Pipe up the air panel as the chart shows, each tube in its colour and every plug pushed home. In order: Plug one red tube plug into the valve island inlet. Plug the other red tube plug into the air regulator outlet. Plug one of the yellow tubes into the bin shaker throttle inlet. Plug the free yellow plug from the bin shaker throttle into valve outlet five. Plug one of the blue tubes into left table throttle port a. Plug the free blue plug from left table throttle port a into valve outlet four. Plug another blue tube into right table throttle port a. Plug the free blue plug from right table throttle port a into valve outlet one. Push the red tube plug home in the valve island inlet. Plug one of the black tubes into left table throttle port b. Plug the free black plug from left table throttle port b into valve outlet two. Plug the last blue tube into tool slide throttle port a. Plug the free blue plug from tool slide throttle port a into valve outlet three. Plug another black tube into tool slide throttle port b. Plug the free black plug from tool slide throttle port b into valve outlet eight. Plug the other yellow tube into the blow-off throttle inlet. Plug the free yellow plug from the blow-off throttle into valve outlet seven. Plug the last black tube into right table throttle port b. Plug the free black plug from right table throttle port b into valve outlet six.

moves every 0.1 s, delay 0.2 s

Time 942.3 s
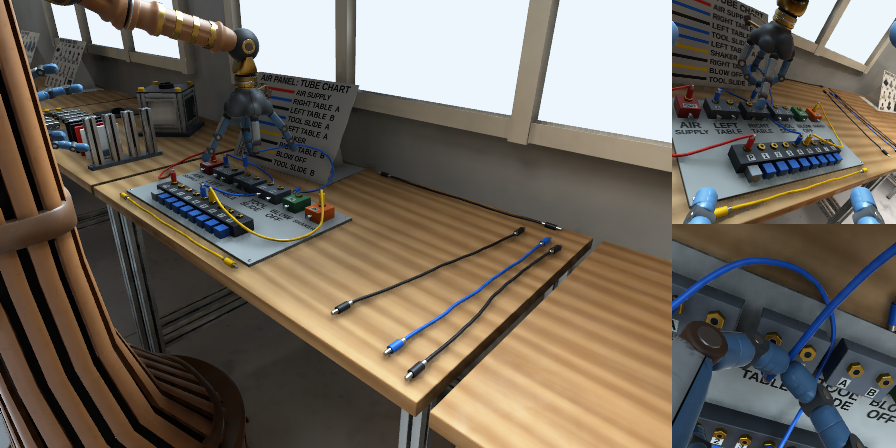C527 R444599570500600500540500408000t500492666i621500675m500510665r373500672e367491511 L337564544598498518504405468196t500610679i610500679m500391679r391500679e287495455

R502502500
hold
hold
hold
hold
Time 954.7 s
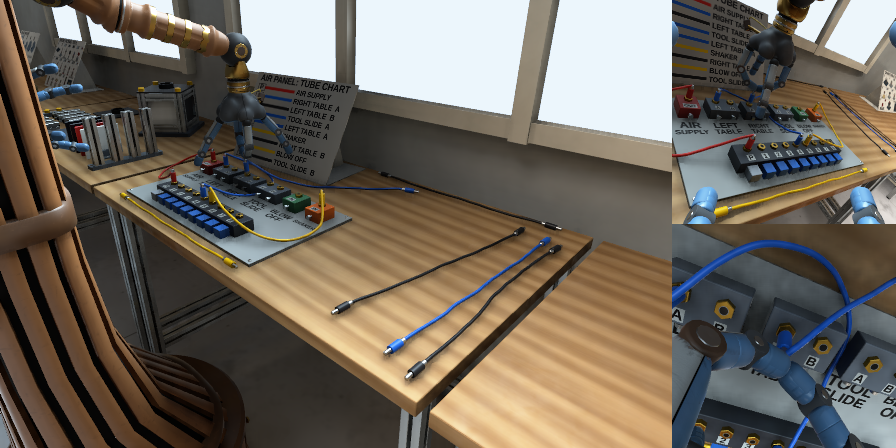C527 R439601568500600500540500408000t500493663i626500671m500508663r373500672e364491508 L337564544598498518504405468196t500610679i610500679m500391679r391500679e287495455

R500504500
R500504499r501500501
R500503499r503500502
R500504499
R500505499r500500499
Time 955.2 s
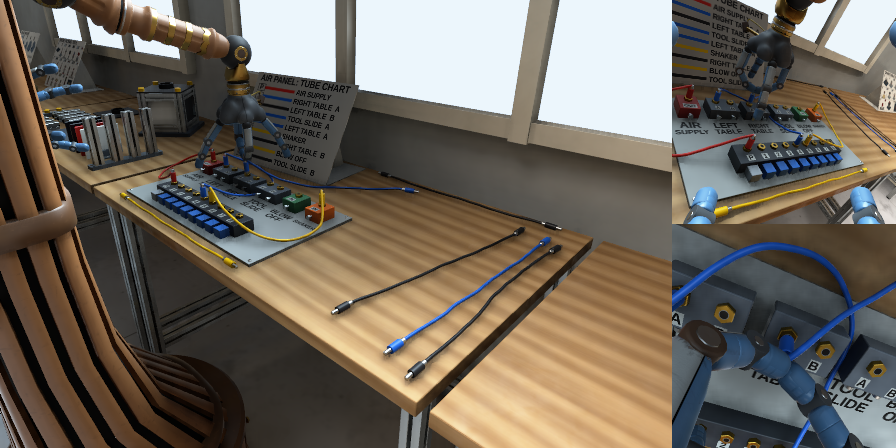C527 R439603568500600500540500408000t500493663i622500674m500507662r374500672e365492508 L337564544598498518504405468196t500610679i610500679m500391679r391500679e287495455

R501507499r499500499
R501508498r500500499
R500508498t500503499r503500502
R500508499
R500506499
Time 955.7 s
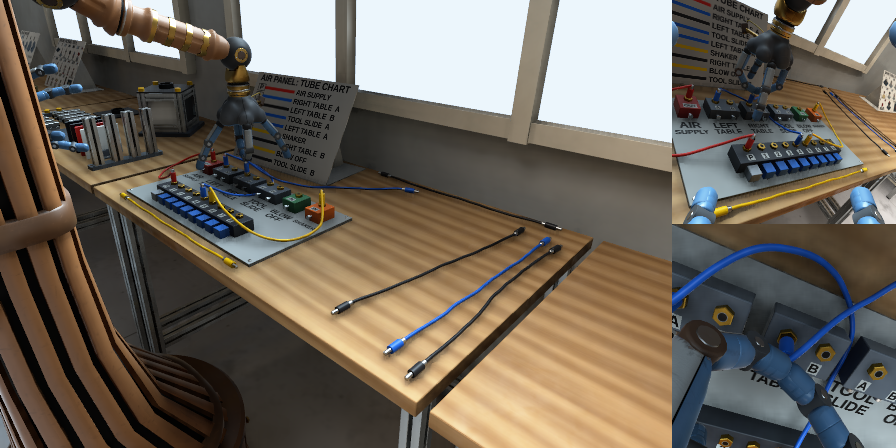C527 R439604568500600501540500408000t500494661i622500674m500507661r376500673e365492508 L337564543598498518504405468196t500610679i610500679m500391679r391500679e287495455

R500506499
R500507499r500500499
hold
R499508499
Rr501500500
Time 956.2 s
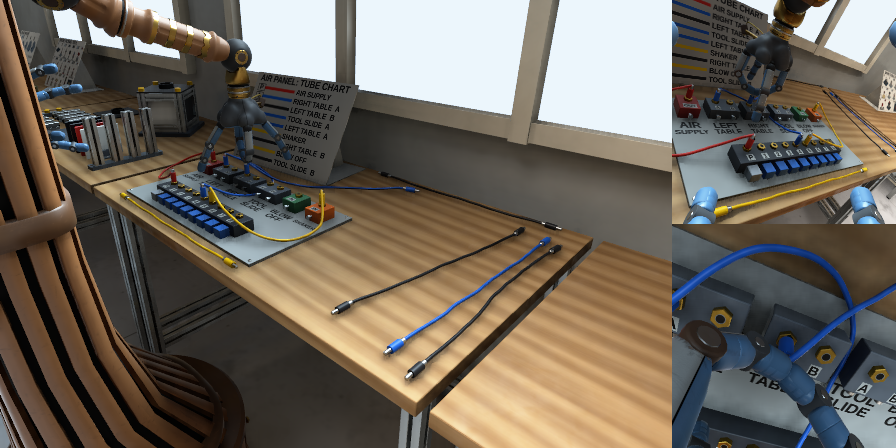C527 R439605568500600501540500408000t500494661i622500674m500507661r379500675e366493508 L336564543598498518504405468196t500610679i610500679m500391679r391500679e287495455

Rr500500501
hold
hold
R500506499r501500500
R500503499
R500501499r500500499
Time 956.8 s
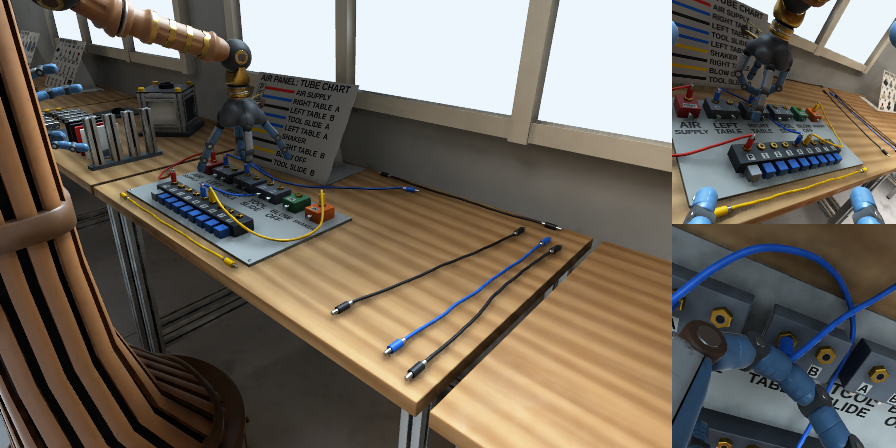C527 R439605568501600501540500408000t500494661i622500674m500507661r378500675e366493508 L336564543598498518504405468196t500610679i610500679m500391679r391500679e287495455

R500498499
R500495499
R500493499
R500493499
R500495500
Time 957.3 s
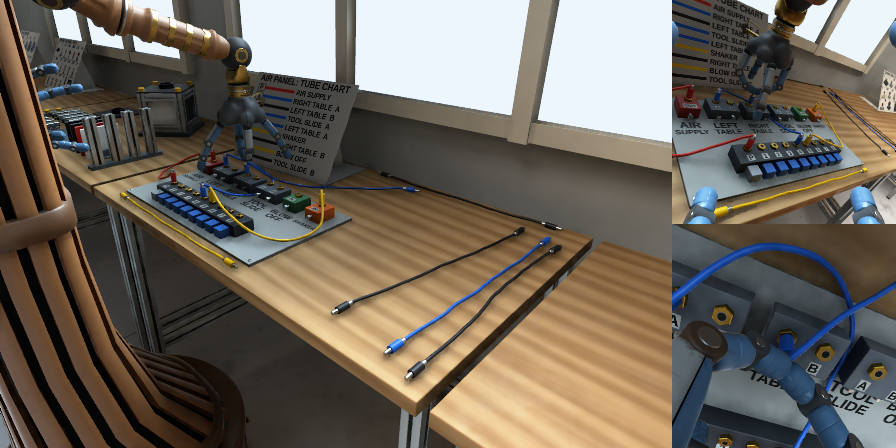C527 R439604568500600500540500408000t500494662i622500674m500507662r379500674e365492508 L337564544598498518504405468196t500610679i610500679m500391679r391500679e287495455

R500497500
hold
Rr500500501
hold
R501499499500499500500
R502493498500496500500t500500499i506500497m500499498r494500497
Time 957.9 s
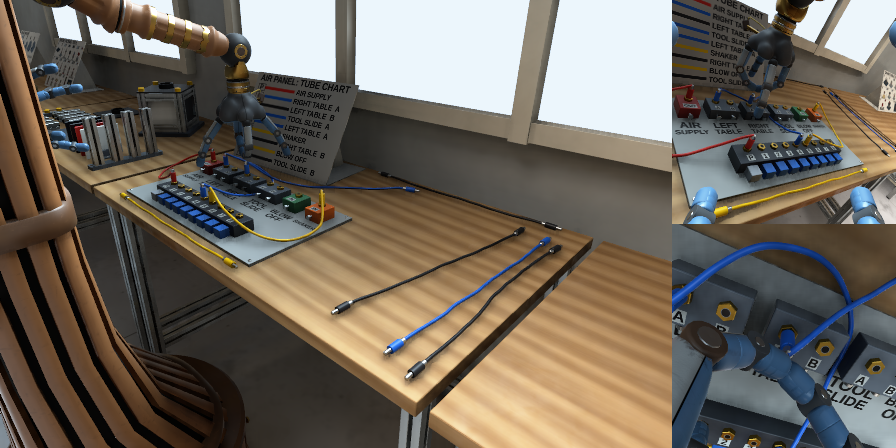C527 R439602568500600500540500408000t500494662i622500674m500507662r378500674e364491508 L337564544598498518504405468196t500610679i610500679m500391679r391500679e287495455

R504486498500493500500t500493500i516500490m500506500r485500491
R507479499500490500500t500489500i520500487m500510500r480500486
R509475498500487500500t500490501i516500489m500510501r483500487
R512477497500485500500i511500491r490500491
R514483496500485500500r491500492
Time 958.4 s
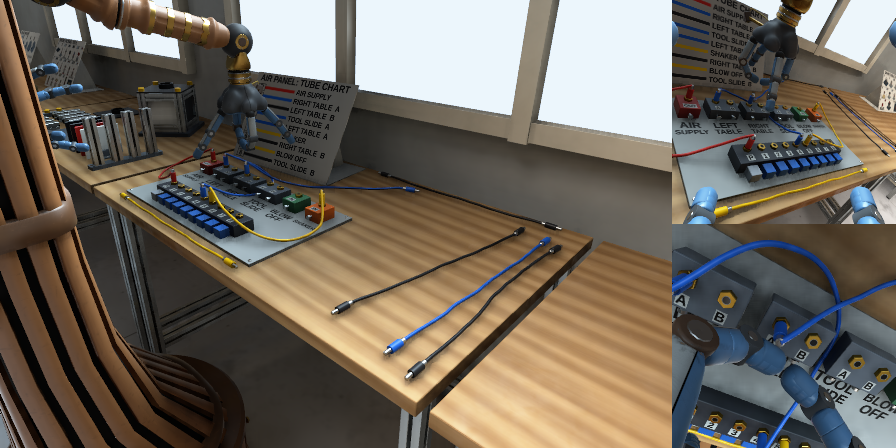C527 R441595568500600501551500414008t500486662i638500664m500513662r363500665e363491508 L337564544598498518504405468196t500610679i610500679m500391679r391500679e287495455

R516492495500485500500r493500494
R518498495500484500500i504500496
R520500495500484501500r495500496
R522500494500484501500r498500498
R524501493500484500500i503500497
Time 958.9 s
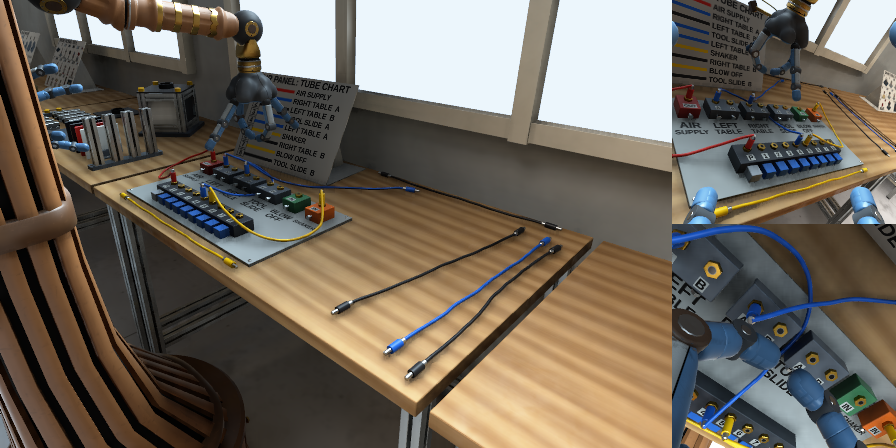C527 R449589565500600501574500433016t500482663i643500661m500518663r355500659e366494506 L337564543598498518504405468196t500610679i610500679m500391679r391500679e287495455

R525501492500484500500
R527500493500485500500
R528499493500484500500i503500497
R530499493500484500500
R531500493501484500500i503500497
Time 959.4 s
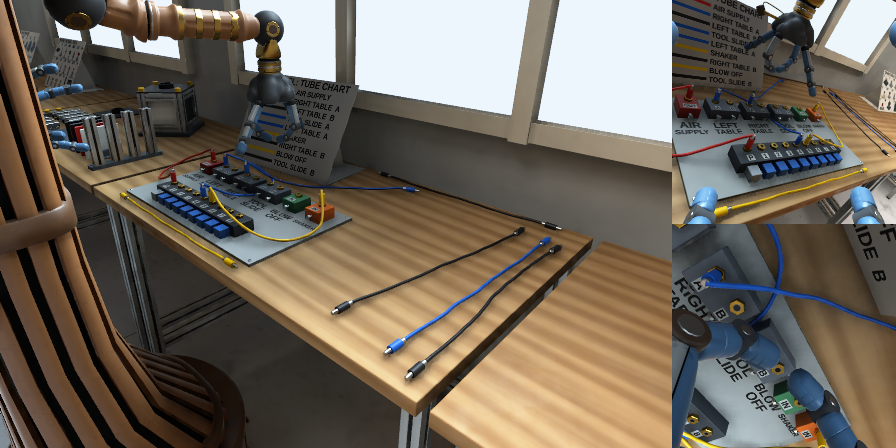C527 R462589562500600500591500458016t500482663i642500662m500518663r354500658e376502506 L337564544598498518504405468196t500610679i610500679m500391679r391500679e287495455

R532501493501484500500i503500497
R532501492500484500500i503500497
R532500493500485500500i503500497
R532500494501485500500i503500497
R532500495501484500500i503500497
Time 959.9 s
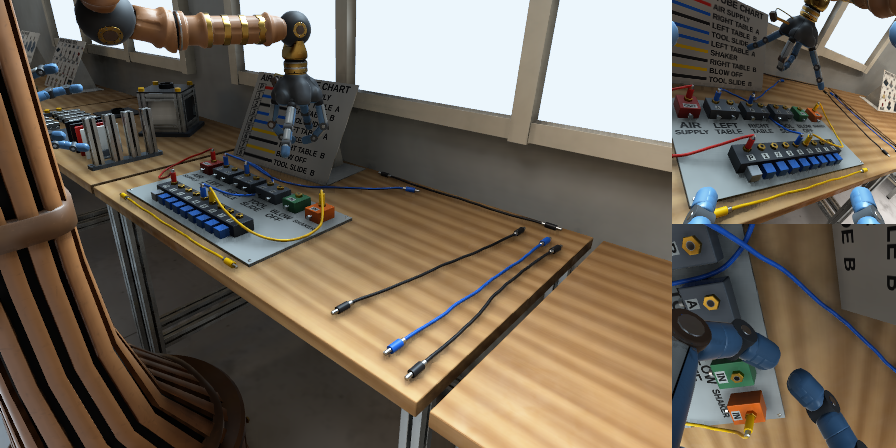C527 R479589558500600500599500488016t500482663i639500663m500518663r354500658e389509506 L337564544598498518504405468196t500610679i610500679m500391679r391500679e287495455

R531500496501484500500
R530501497500485500500i505500496
R530501498500485500500i506500495
R531501499501486500500
R533503500501487499500i505500496e527498507
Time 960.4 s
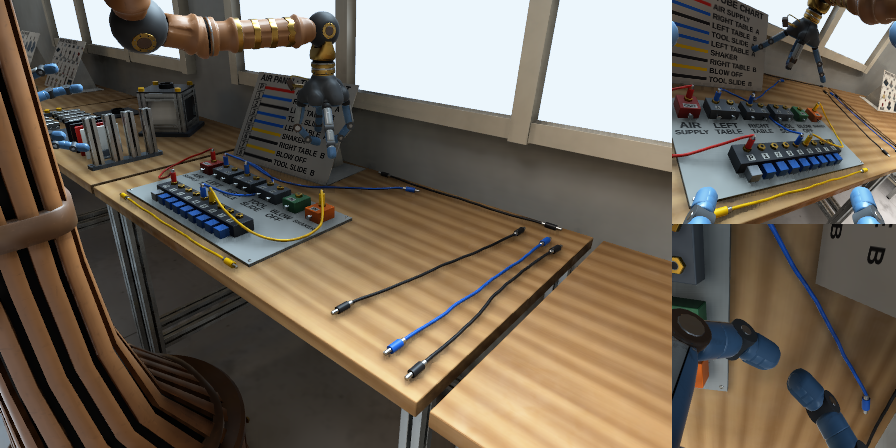C527 R496589556499600499598501518016t500482663i638500665m500518663r354500658e405513507 L337564544598498518504405468196t500610679i610500679m500391679r391500679e287495455

R536505502501487499500i505500496
R538506503501487500500
R540509503501488500500i503501497
R540511503501488499500i503501497
R538512503501488499500i503501497
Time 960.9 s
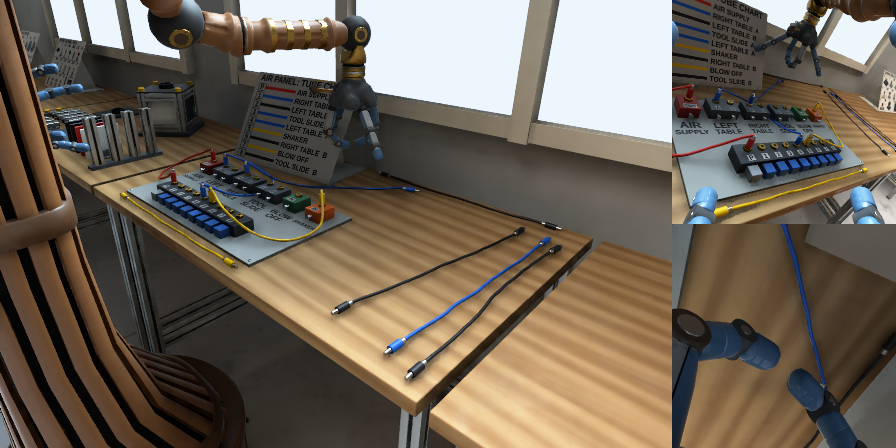C527 R515592557498600499590502543016t500482663i644499660m500518663r354500658e422512511 L337564544598498518504405468196t500610679i610500679m500391679r391500679e287495455

R536513504501488499500
R534514504501487499500i504501496
R530514505501487499500i504501496
R526514505501488498500i504501495
R523514504501488498500
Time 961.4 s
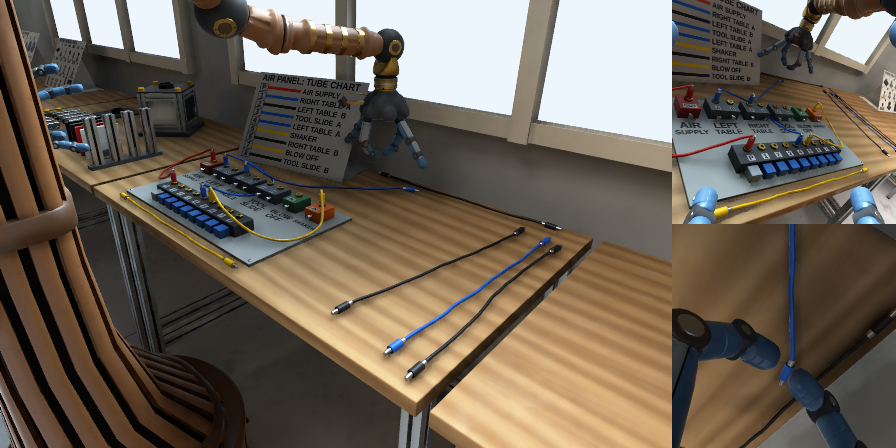C527 R536600559498600499577502564016t500482663i644500659m500518663r354500658e445507513 L337564544598498518504405468196t500610679i610500679m500391679r391500679e287495455

R518514503501487499500i499501500
R513513502501488499500i499501500
R506512501500491499500i499501500
R502512500500493499500i504500496
R499512499501495499500i503500497
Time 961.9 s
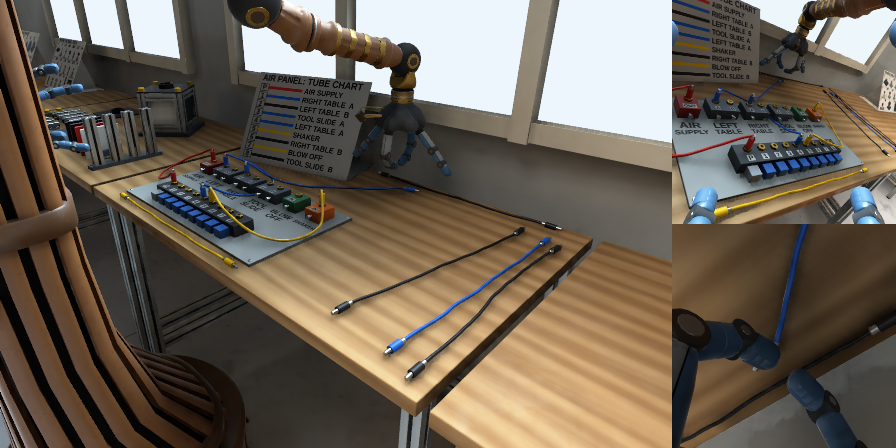C527 R546608561499600499559501581016t500482663i640501663m500518663r354500658e462502512 L337564544598498518504405468196t500610679i610500679m500391679r391500679e287495455

R499512499501497500500i504499496
R499512499500497500500
R500512499
R499510499501498500500
R500506499
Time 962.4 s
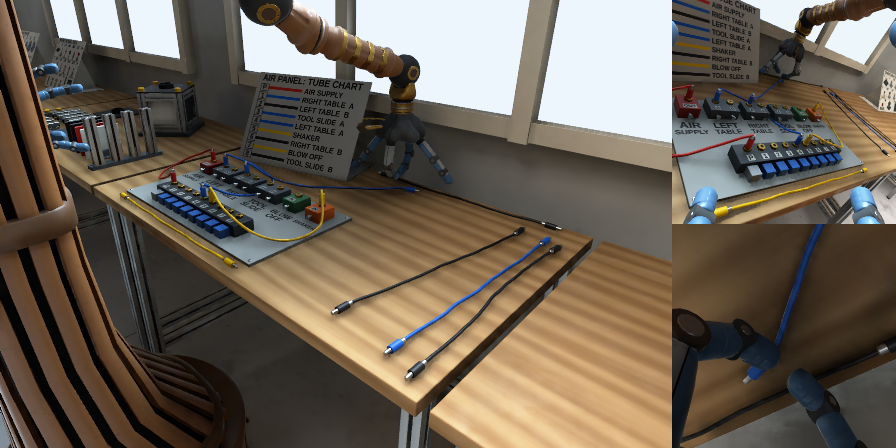C527 R546615561499600499552501585016t500482663i637500665m500518663r354500658e468500509 L337564544598498518504405468196t500610679i610500679m500391679r391500679e287495455

R499503499i506500495
hold
hold
Ri505500496
Ri505500496
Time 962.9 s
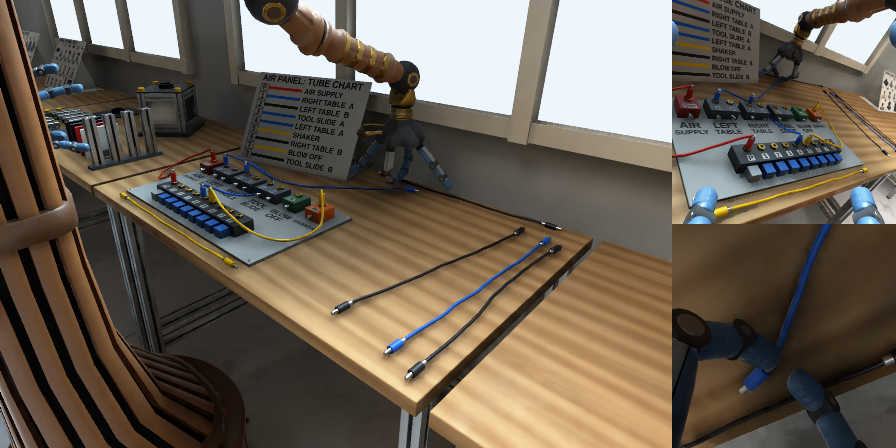C527 R546618561499600500551501586016t500482663i639500664m500518663r354500658e471500508 L337564544598498518504405468196t500610679i610500679m500391679r391500679e287495455

R501499498500502500500i505500496
R503498495500505500500i504500496
R504497494500509500500i503500497
R503498494500513500500
R500499496500515500500
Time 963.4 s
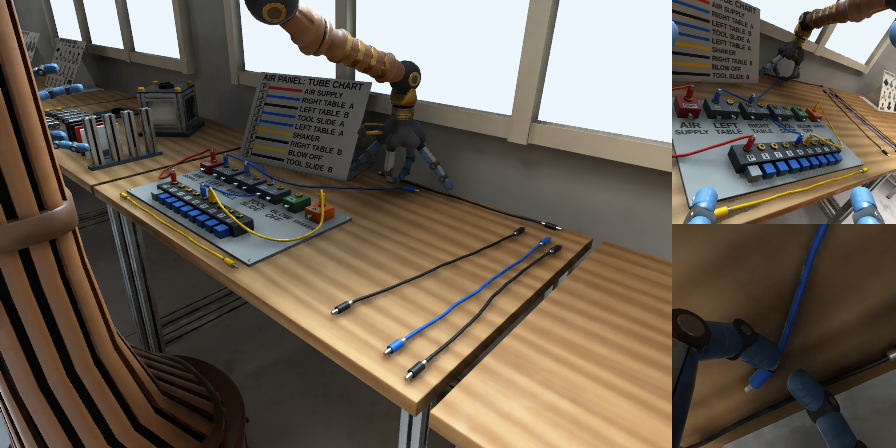C527 R547618560499600500556501583016t500482663i644500659m500518663r354500658e471500508 L337564544598498518504405468196t500610679i610500679m500391679r391500679e287495455

R497500499500516500500e497499504
R494500501500514500500
R491500504500512499500
R490500504500509499500
R490500506500504500500
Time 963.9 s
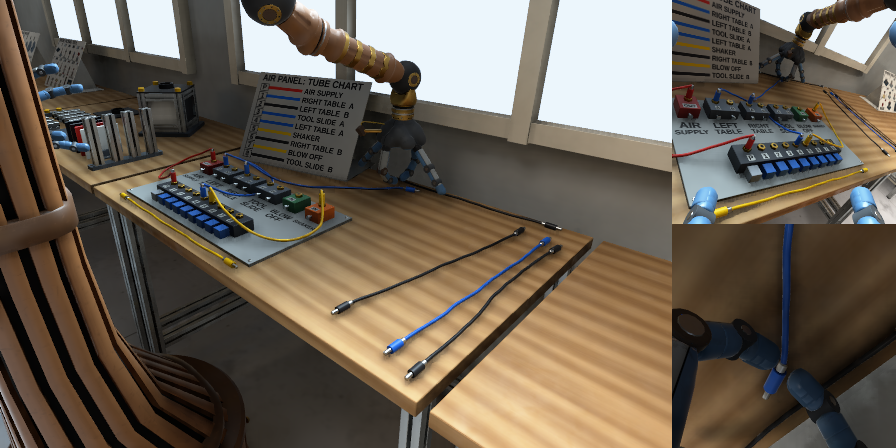C527 R546618560499600500576501565016t500482663i646500658m500518663r354500658e469500509 L337564544598498518504405468196t500610679i610500679m500391679r391500679e287495455

R491500506
R491501507
R491501507500500500500
R491500507500501500500
R491499504
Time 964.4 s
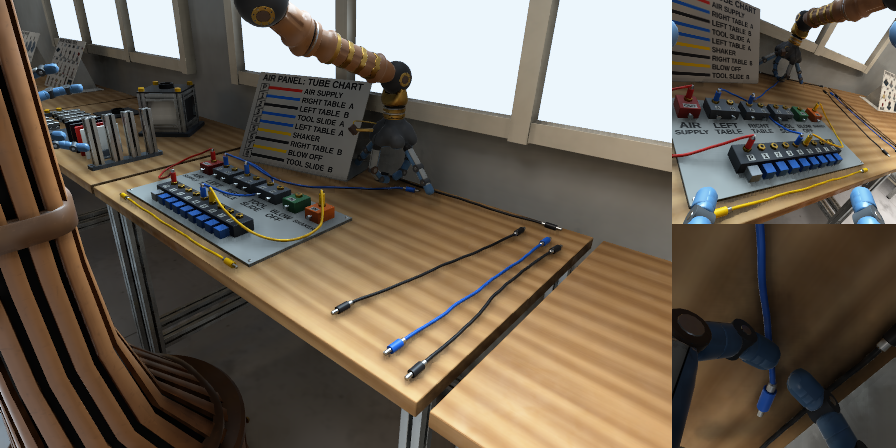C527 R541619564499600500580500560016t500482663i646500658m500518663r354500658e466501511 L337564544598498518504405468196t500610679i610500679m500391679r391500679e287495455

R492498501
R493498497
R493499495
R494500493
R495499492
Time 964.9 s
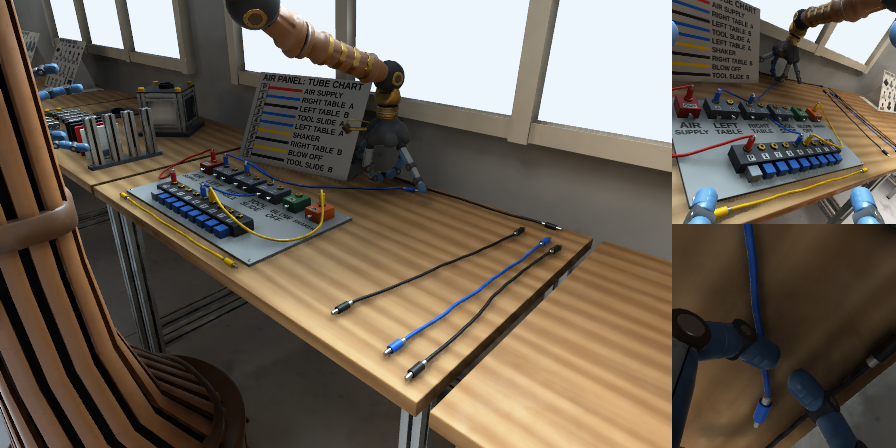C527 R537618565500600500580500559016t500482663i646500658m500518663r354500658e461502512 L337564544598498518504405468196t500610679i610500679m500391679r391500679e287495455

R495499492
R494499494
R495499494
R495499494
R494500494
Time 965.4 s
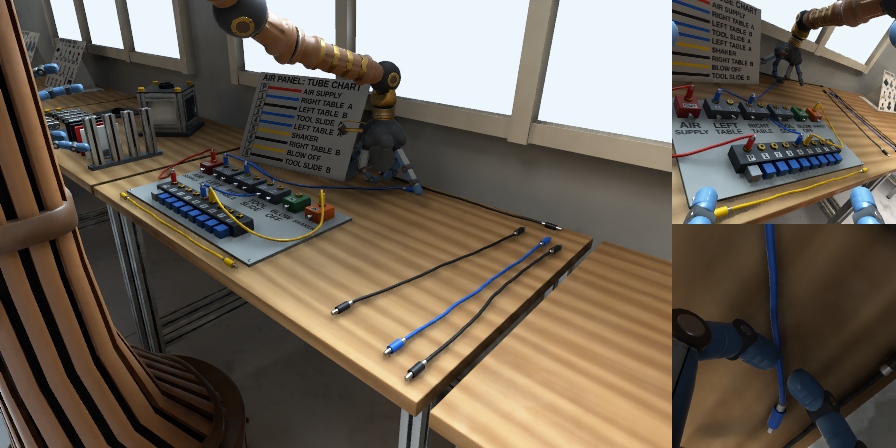C527 R534618562499600500580500559016t500482663i646500658m500518663r354500658e455506510 L337564544598498518504405468196t500610679i610500679m500391679r391500679e287495455

R494500495
R494500495e492501501
R494499495
R494499496
R495499494
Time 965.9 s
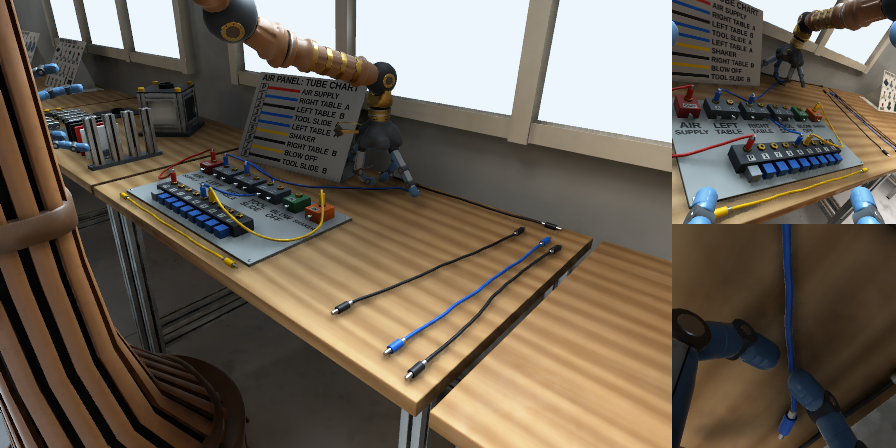C527 R531618560499600500580500559016t500482663i646500658m500518663r354500658e450509510 L337564544598498518504405468196t500610679i610500679m500391679r391500679e287495455

R494499494
R494500495
R494500496
R495500496
R495500495i501500499
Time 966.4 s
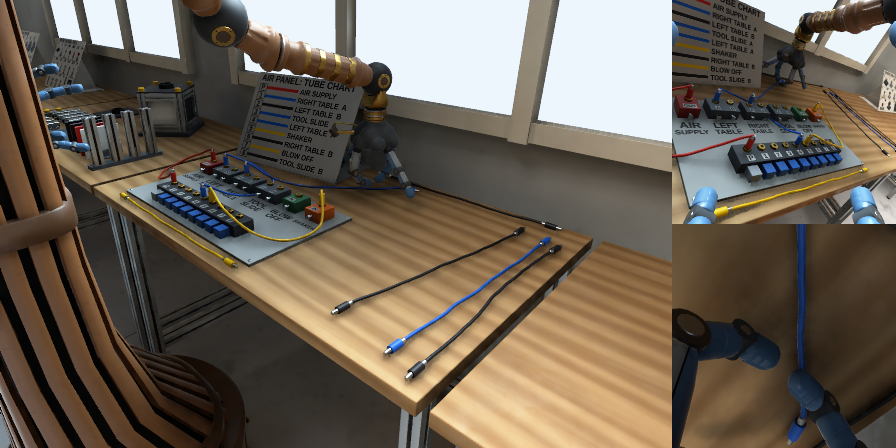C527 R528618558500600500580500559016t500482663i646500658m500518663r354500658e445511508 L337564544598498518504405468196t500610679i610500679m500391679r391500679e287495455

R495499495
R495499495
R495499496
R495499496
R496500497i500499500
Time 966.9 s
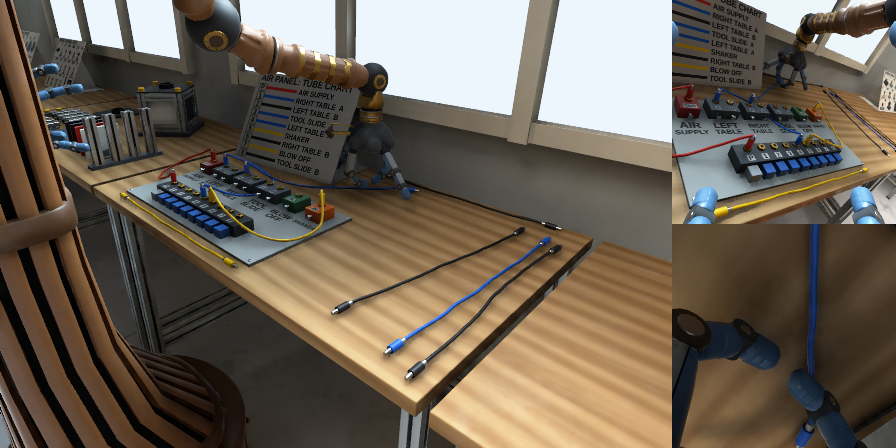C527 R525618556500600500580501559016t500482663i646500657m500518663r354500658e441513507 L337564544598498518504405468196t500610679i610500679m500391679r391500679e287495455

R498500497
hold
hold
hold
R501499500
R503499500
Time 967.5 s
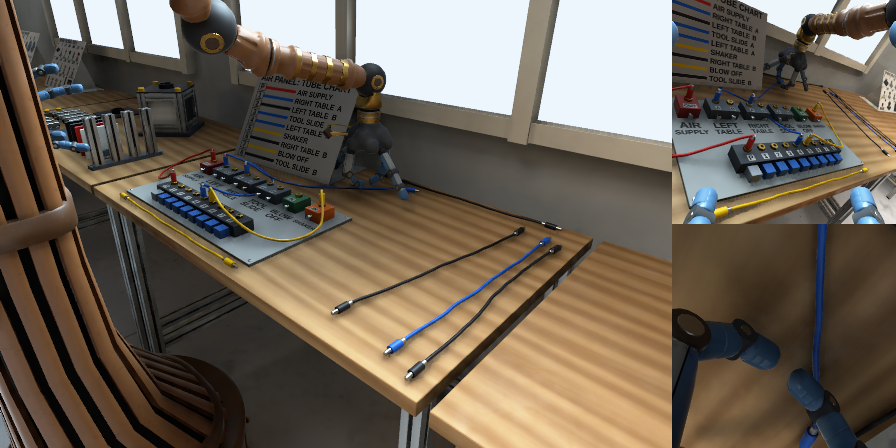C527 R524619555499600500580501559016t500482663i646500657m500518663r354500658e440514506 L337564544598498518504405468196t500610679i610500679m500391679r391500679e287495455

R505499500
R507499501i500501500
R509499501
R511498501500499500500
R512498501500497500500
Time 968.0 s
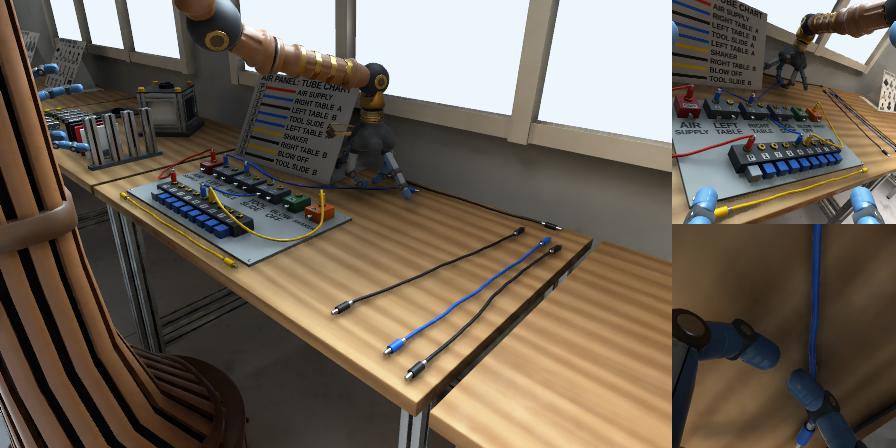C527 R527618556499600500580501560016t500482663i646500657m500518663r354500658e442513507 L337564544598498518504405468196t500610679i610500679m500391679r391500679e287495455

R514498501500495500500
R515498500501493500500
R516497500501493500500
R515497500500494499500
R514498500500494499500
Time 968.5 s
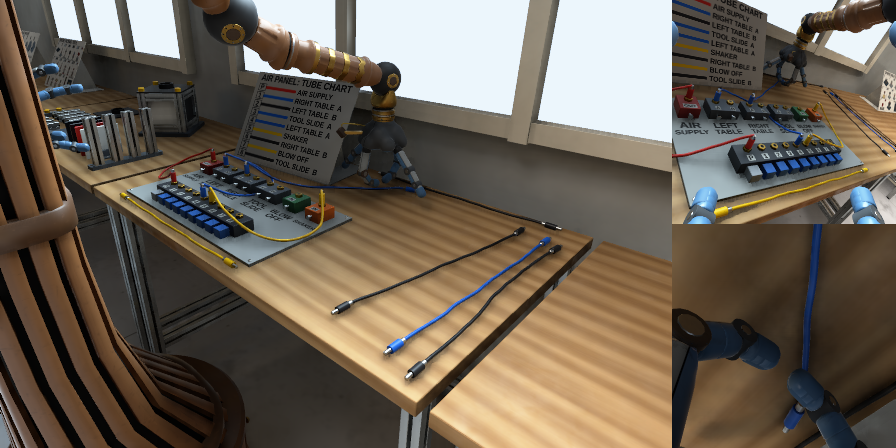C527 R534618556499600500575501566016t500482663i646500657m500518663r354500658e450510508 L337564544598498518504405468196t500610679i610500679m500391679r391500679e287495455

R512499501500493500500
R511499502500491500500
R510499503501491500500
R509500504501491500500
R509500506500491500500
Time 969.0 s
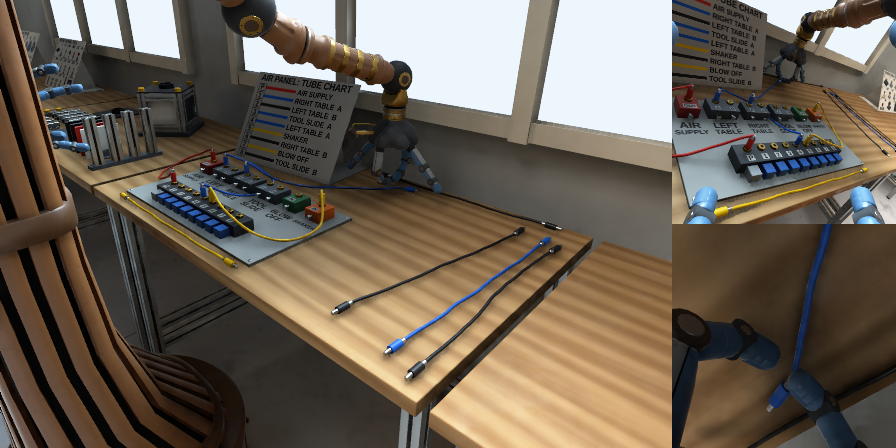C527 R541617557499600499565501576016t500482663i646500657m500518663r354500658e460506508 L337564544598498518504405468196t500610679i610500679m500391679r391500679e287495455

R508500507500491500500
R506500505500493500500
R504499504501495499500
hold
R499499500500499500500
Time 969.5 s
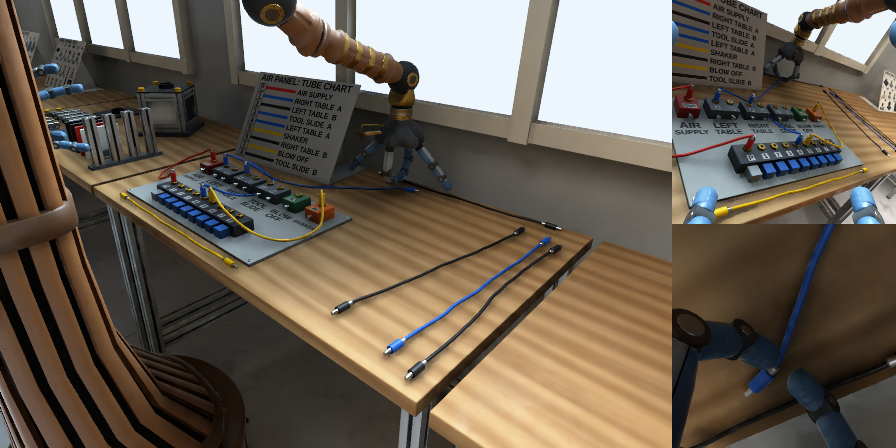C527 R546618561499600499552501585016t500482663i646500657m500518663r354500658e470500508 L337564544598498518504405468196t500610679i610500679m500391679r391500679e287495455

hold
hold
R501501499
R501503499
R502505499
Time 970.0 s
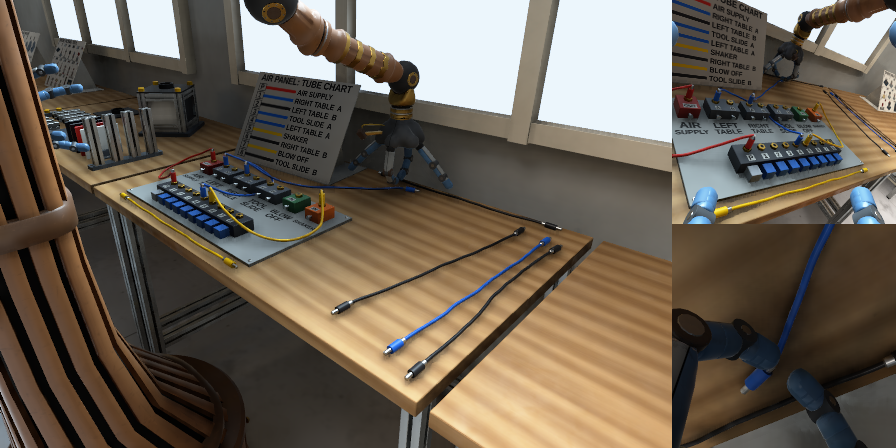C527 R546618561499600499551501586016t500482663i646500657m500518663r354500658e471500508 L337564544598498518504405468196t500610679i610500679m500391679r391500679e287495455

R502506499
R502505499
R500504498
R500503498
R499503499
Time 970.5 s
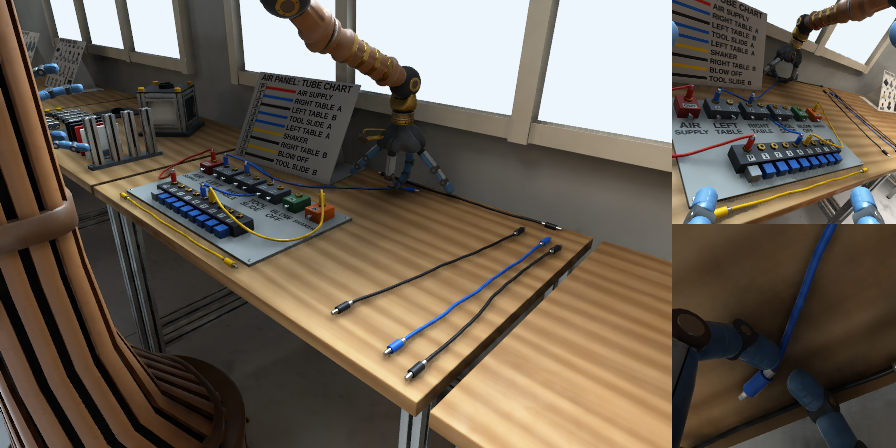C527 R547621561499600499551501586016t500482663i646500657m500518663r354500658e478497506 L337564544598498518504405468196t500610679i610500679m500391679r391500679e287495455

R500502499
R499501499
R499501499
R499500499e513493495
hold
